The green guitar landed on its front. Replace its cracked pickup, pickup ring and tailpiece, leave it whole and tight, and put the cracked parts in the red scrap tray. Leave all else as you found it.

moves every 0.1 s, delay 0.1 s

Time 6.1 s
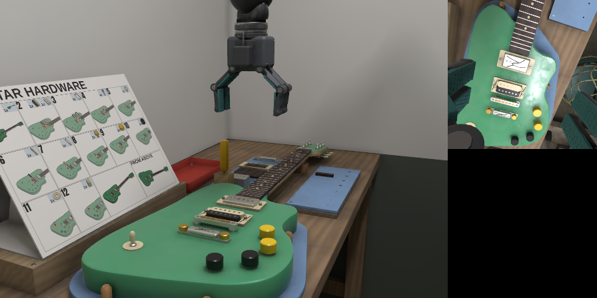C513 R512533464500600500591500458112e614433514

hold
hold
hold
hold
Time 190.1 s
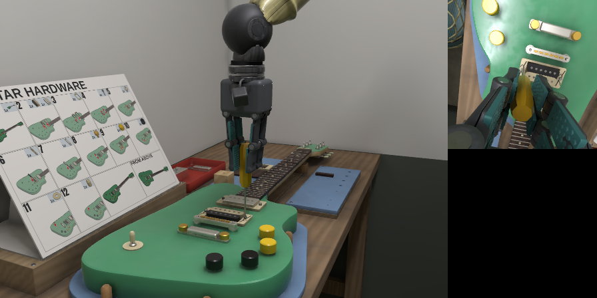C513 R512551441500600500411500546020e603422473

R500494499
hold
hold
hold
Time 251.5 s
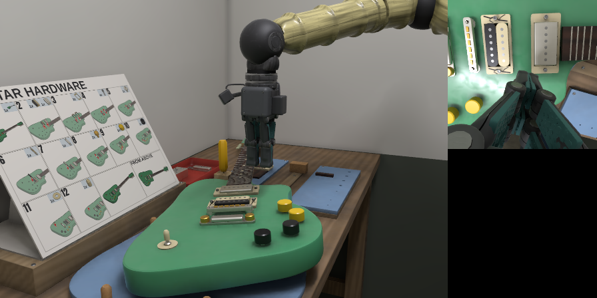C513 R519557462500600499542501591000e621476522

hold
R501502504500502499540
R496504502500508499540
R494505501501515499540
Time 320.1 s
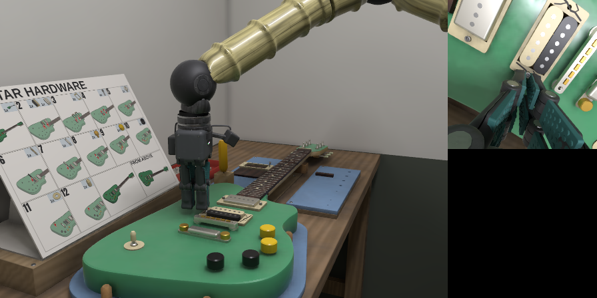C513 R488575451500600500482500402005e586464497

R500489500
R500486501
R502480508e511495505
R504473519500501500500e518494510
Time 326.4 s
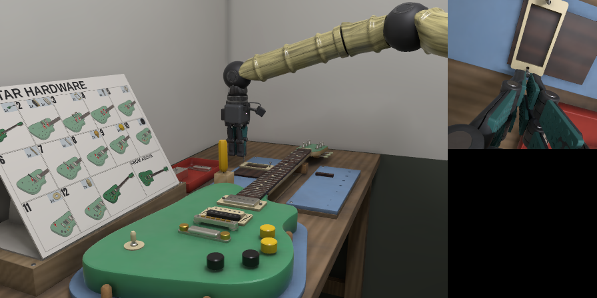C513 R511581576500600500458500409005e613491523

R500501499
R500501499
R500502499
R500503499
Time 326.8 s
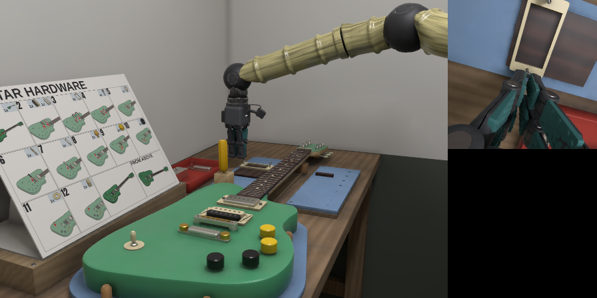C513 R511583575500600500458500409005e613491523

R500503500
R500502500
hold
hold
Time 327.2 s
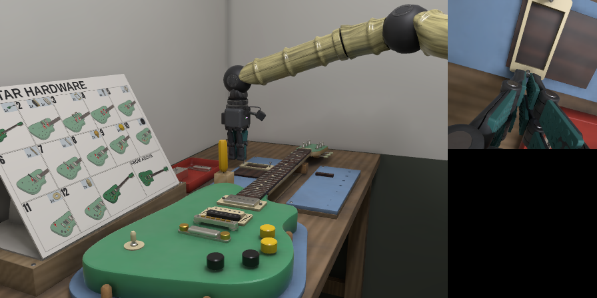C513 R511584576500600500458500409005e613492523

R500499499501500500514
R500499499501500500510
hold
hold
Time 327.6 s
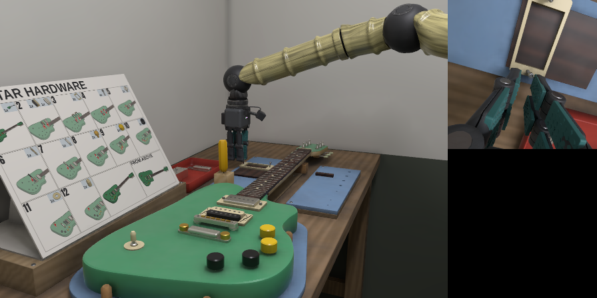C513 R511584576500600501458501409016e613491523

R500499499
hold
hold
R500489498
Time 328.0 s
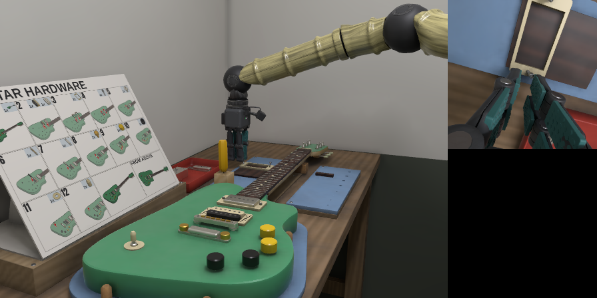C513 R511584576500600501458501409016e613491523

R499477498500500500504
R499467498500501500500
R500463494500502500506e506486500
R500462480500506500500e514480500
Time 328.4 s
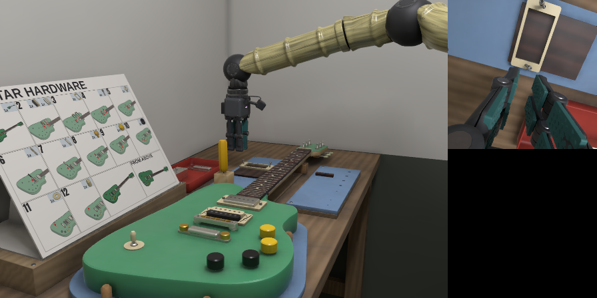C513 R510572575500600500457500410023e615485523

R500464464500511500507e519474499
R499467453500514500500e518473498
R498471447499516500508e515475497
R496475444499518499500e511477495
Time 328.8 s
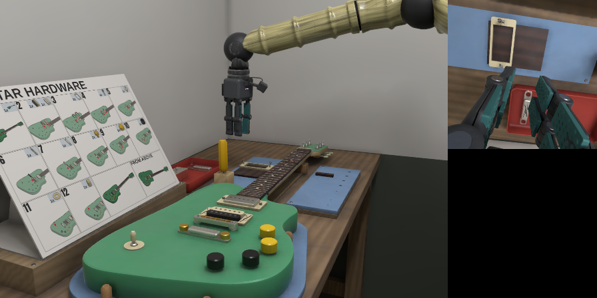C513 R510558556499600501440500420039e624474522

R495478443499520499510
R493484440499522500500
R490490437499523500510e495478489
R490496436499523499500e491481488
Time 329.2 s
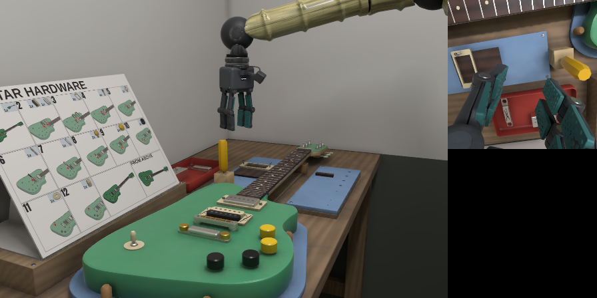C513 R508551531499600501418500443059e625464518

R491500436499523499511e488481487
R493501437499524500500e488480486
R495501438499524500510e487480485
R497504439499524500500e486481484
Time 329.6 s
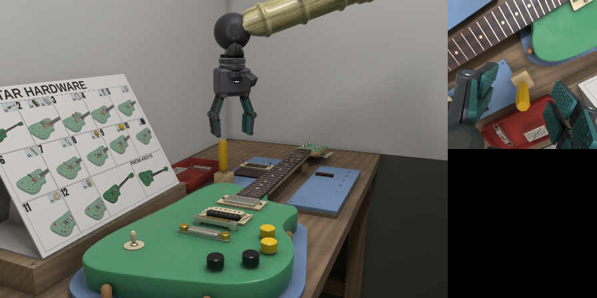C513 R506551504500600501403500476080e620455512

R497508440499524500509e483481482
R497513442499523500500e479483481
R496518443499521500508e475486479
R495521442499520500500e471488477
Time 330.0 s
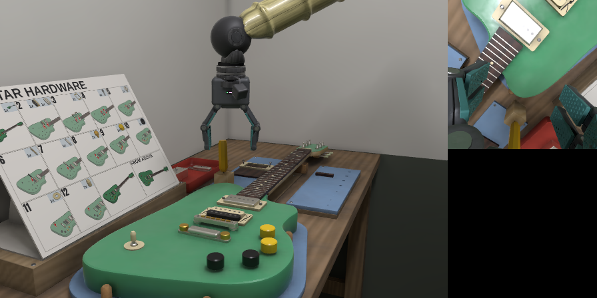C513 R505556478500600501401500511097e611447503

R495521440499519500506e468488474
R496521441500516500500e468489473
R497522446500513500500e469493473
R497524458499510500503e472498478
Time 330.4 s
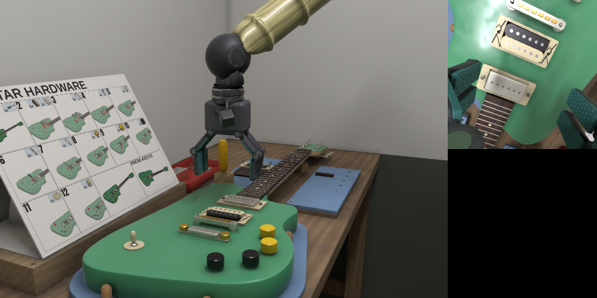C513 R504566454500600501406500535103e597442490

R497524472499507500500e477502484
R498521485499504500500e484505492
R499515494e491506498
R499507498
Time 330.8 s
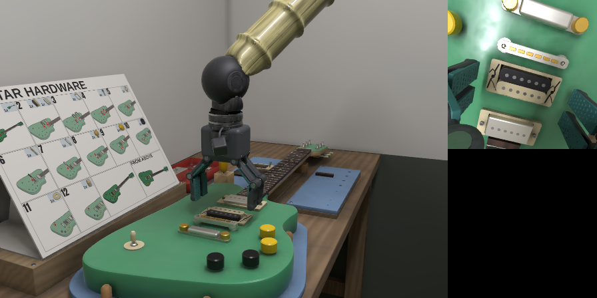C513 R503574446501600500409500542106e589443485

hold
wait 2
R500500500
hold
R500501501
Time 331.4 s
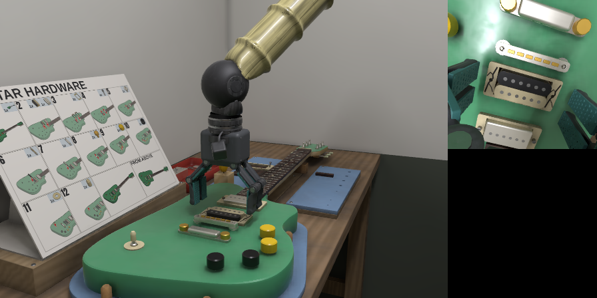C513 R503575446500600500409500542106e589443485

hold
hold
hold
R500506500
R500512500
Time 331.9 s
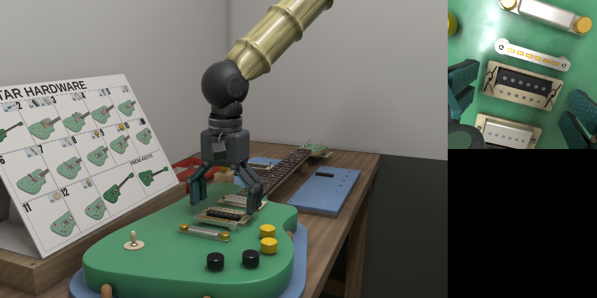C513 R503576446500600500409500542106e588444485

R500513500
R500510499
hold
R500500499
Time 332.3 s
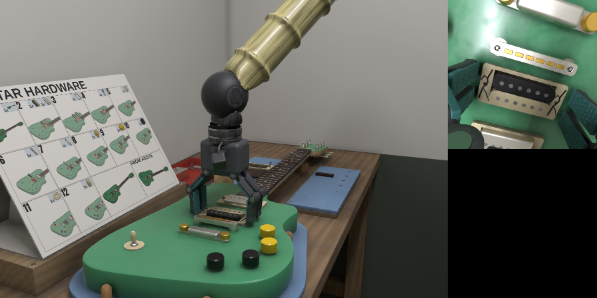C513 R503581446501600500409500542106e586446484

R500498500500500501487
hold
hold
hold
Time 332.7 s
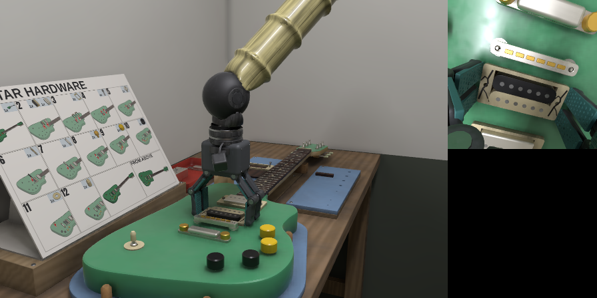C513 R503580446500600500409500542098e587445485

hold
R500498499500500500493
R500497498e501502502
hold
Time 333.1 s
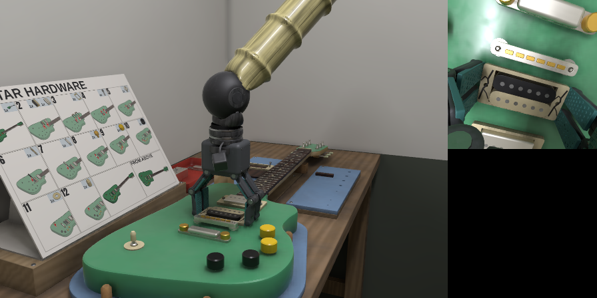C513 R503580446500600500409500542098e587445485

hold
hold
R500490500
R499479503
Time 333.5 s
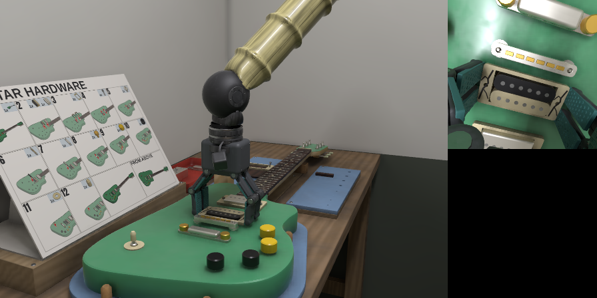C513 R503578446500600500409500542098e588445485

R498471512500497500500e516494508
R495469523500492500500e519499515
R492473538500487499500e521506521
R490477549500483499500e521512525
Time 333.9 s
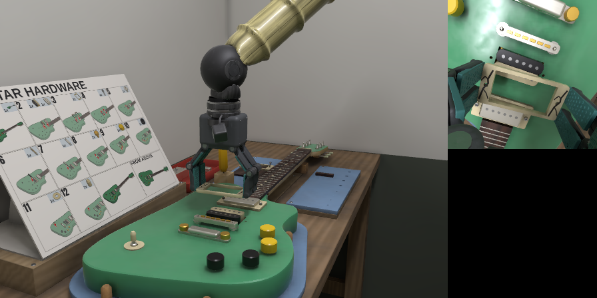C513 R500565456500600500405500531098e596444491

R490479553500479500500e520516525
R489478553501477500500e517516522
R487480554501475500500e512518519
R484483556501473500500e507519516
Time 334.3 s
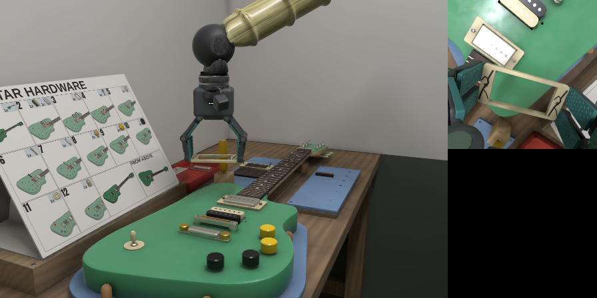C513 R495556479500600499400500497098e603452502

R484486559501471500500e504521515
R486489560501471501500e501521513
R485493558501472501500e497521510
R484496555501472501500e491522507
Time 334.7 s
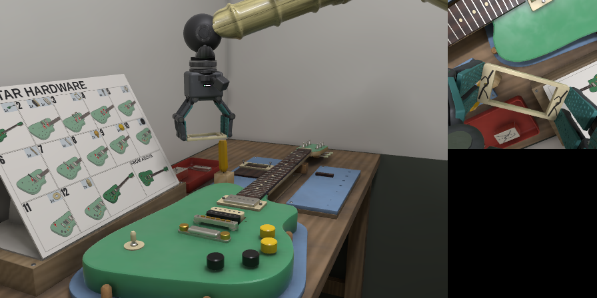C513 R488551505500600499411500454098e604461508

R484497556501472500500e487522504
R485496557501473500500e487522502
R487500556501476501500e484523501
R489508551502480501500e482524500
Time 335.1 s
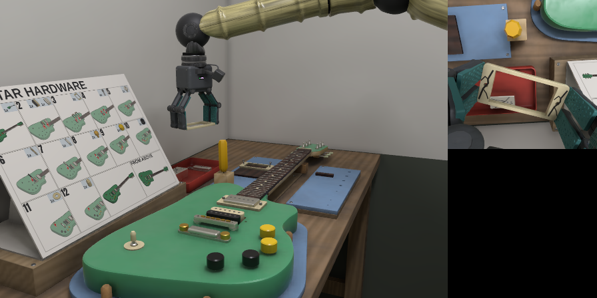C513 R481550530500600499436499423098e598472509

R492520537502483501500e485524501
R496532522501486500500e489523501
R499543509501489500500e493523503
R500550501501492501500e496522505
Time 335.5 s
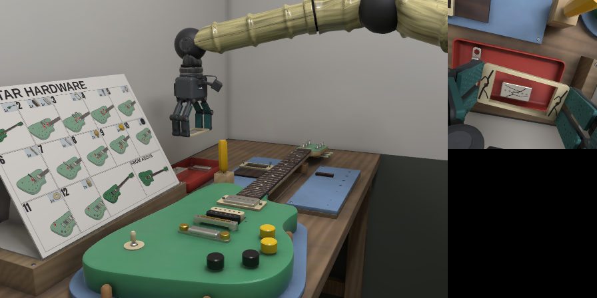C513 R479563542501600499455500411098e592482510

R499548497501496501500e496521504
R499540497
R499527497
R499515498
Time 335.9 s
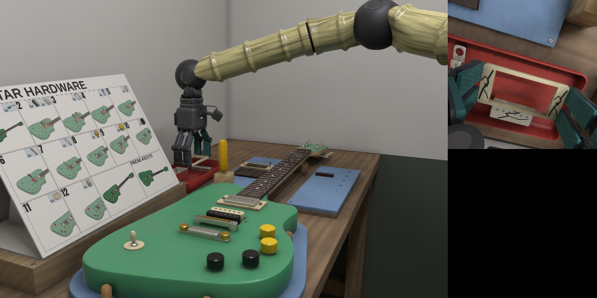C513 R479581541500600500458500409098e590490510

R499506499
hold
hold
R500499498
R500500499
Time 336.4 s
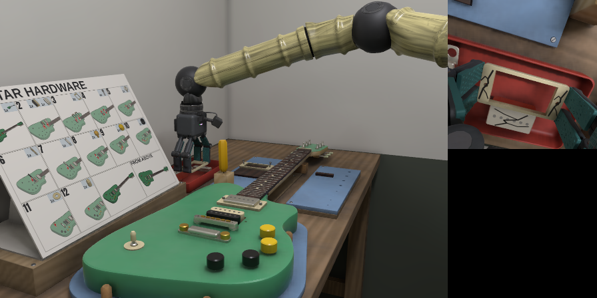C513 R479583541500600500458500409098e590491510

R501506500500499500500
R501512501
R501518502
R501519502
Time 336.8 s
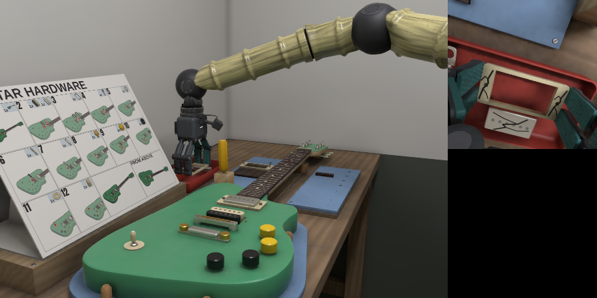C513 R479588542500600500459500409098e589493510

R501515501
R500510501
R500506500
R500503500501500500514
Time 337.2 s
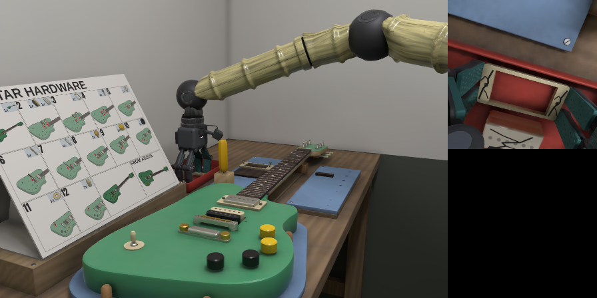C513 R479593543500600500459500409098e588496510

R500500500500500500508
R501500499500500500500
hold
hold
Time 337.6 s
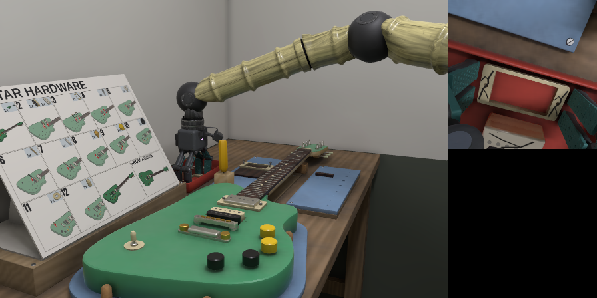C513 R479594542500600500459500409106e588496510

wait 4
R500499499
hold
hold
R500489499e503498502
R500478498
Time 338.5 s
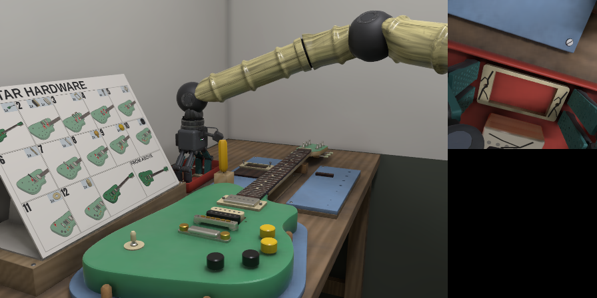C513 R479592542500600500459500409106e589495510

R500463500
R501454501500501500500
R504456502500506500500e509479501
R510466505500514499500e513484503
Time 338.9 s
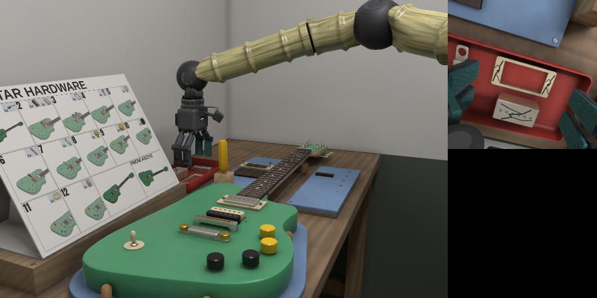C513 R480575543499600500455500411106e592487511

R525478514500525500500e524484510
R540488521500534500500e536483515
R549492525499541500500e542486517
R551494526499545500500e543489517
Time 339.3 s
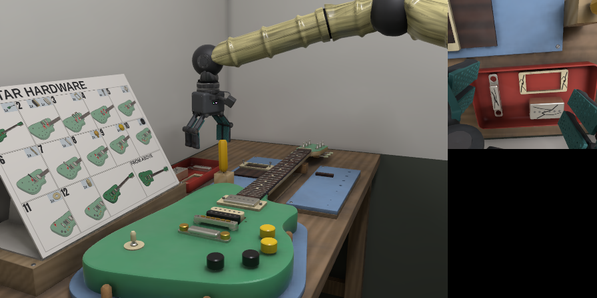C513 R495568552499600501418500442106e606480517

R551498526499547499500e543490514
R550501524500547499500e540492512
R547504522500543499500e538495510
R542506520500537500500e532497509
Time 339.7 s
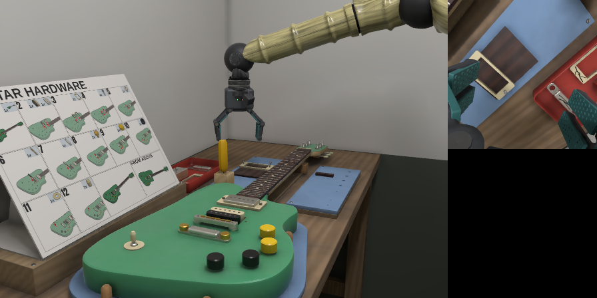C513 R516568563500600500400500508106e625476523

R529511515500528500500e521501506
R517518509500519499500
R507527504500512499500
R501530501500506500500
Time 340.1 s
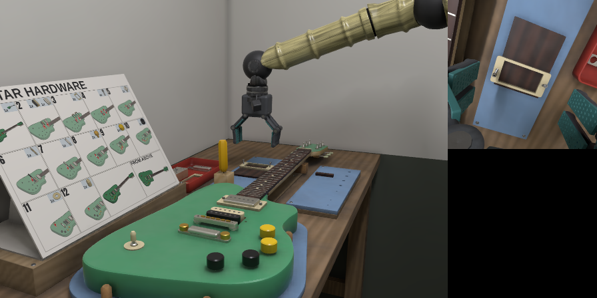C513 R525577569500600500408500540106e630478525

R500524499500502500500
R500514499
R500505499500500500500
R500501499
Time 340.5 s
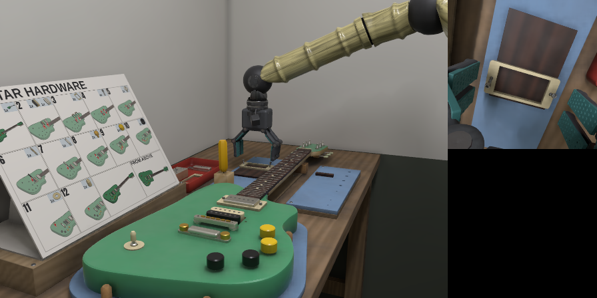C513 R525584569500600500409500542106e628480525

hold
hold
hold
R500506499e501506502
R500514499
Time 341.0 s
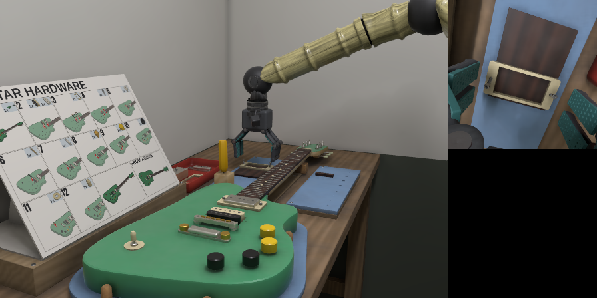C513 R525585569500600500409500541106e628481526

R501516500
R500512499
hold
hold
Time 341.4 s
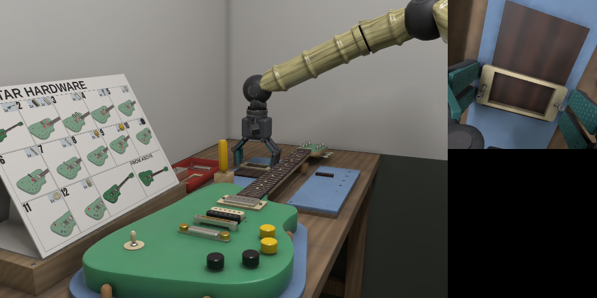C513 R525591569500600500409500542106e626484526

R500498499500500500487
hold
hold
hold
